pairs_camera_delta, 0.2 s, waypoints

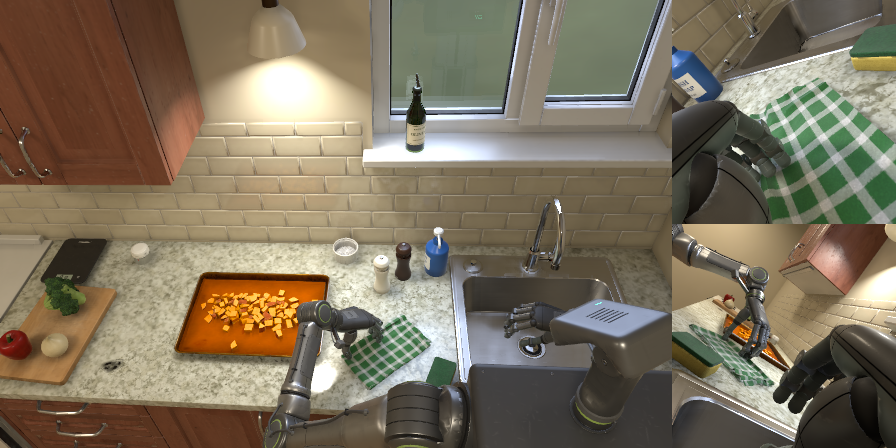R 514 322 1522, -54 49 68, -80 -56 -23, 40, tips 18 26 148, 25 84 149, 5 84 149, -15 85 145, -33 88 130. L 86 362 1603, 18 74 64, -84 46 -30, 83, tips 18 1 146, 25 -100 149, 5 -100 149, -15 -101 145, -33 -103 130. Camera 2292, -7 -73 -68

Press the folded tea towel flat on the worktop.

R: position x=+0 y=+0 z=+0 grip=-1 thumb thumb_x=+0 thumb_y=+0 thumb_z=+0 index index_x=+0 index_y=-1 index_z=+1 middle middle_x=+0 middle_y=+0 middle_z=+0 ring ring_x=+0 ring_y=+1 ring_z=+1 little little_x=+0 little_y=+0 little_z=+0 | L: position x=+5 y=-2 z=+3 rotation rx=-0.5 ry=-0.6 rz=+0.6 grip=+31 thumb thumb_x=+1 thumb_y=+18 thumb_z=-2 index index_x=+0 index_y=-17 index_z=+0 middle middle_x=+0 middle_y=-17 middle_z=+0 ring ring_x=+0 ring_y=-17 ring_z=+0 little little_x=+0 little_y=-15 little_z=-5
